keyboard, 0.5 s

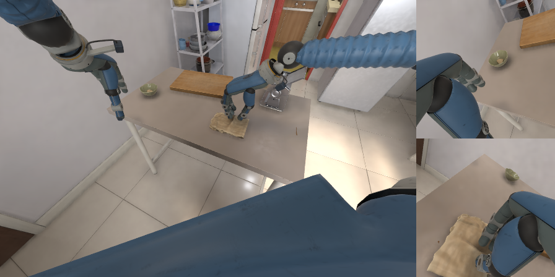R 130 472 574, 0 100 -1, -90 0 43, 21, tips 27 51 198, 37 97 200, 7 99 200, -22 99 193. L -347 354 520, 0 100 0, 32 0 -95, 154, tips 26 17 196, 37 -167 198, 7 -168 200, -22 -169 194. Camera 521, 0 75 67, 100 0 0

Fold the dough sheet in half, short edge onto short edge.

R> a1 f16 w2 x21 thumb 1 12 -3 index 0 -6 -2 middle 0 -5 -2
